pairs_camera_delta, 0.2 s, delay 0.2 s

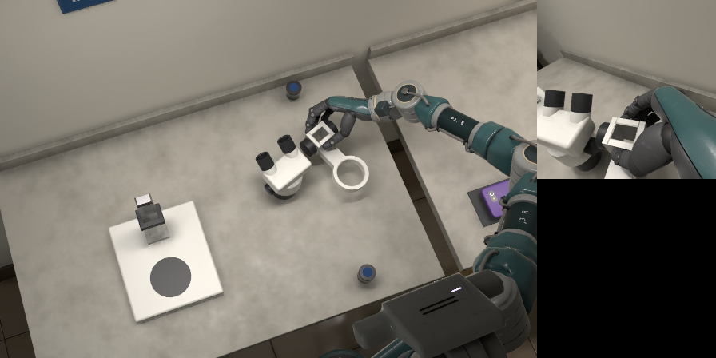R 112 -95 1601, -57 70 43, -68 -69 23, 34, tips 14 22 124, 21 71 125, 4 72 125, -12 72 121, -28 68 110. Base. Camera 2373, 3 -35 -94

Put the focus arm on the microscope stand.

position x=-1 y=-3 z=-4 rotation rx=-0.5 ry=+0.3 rz=+0.6 grip=-15 thumb thumb_x=+6 thumb_y=+40 thumb_z=-16 index index_x=-1 index_y=-21 index_z=-7 middle middle_x=+1 middle_y=-11 middle_z=-4 ring ring_x=+0 ring_y=-4 ring_z=-1 little little_x=+1 little_y=-2 little_z=+0 | base forward=+0 left=+0 turn_left=+0.0
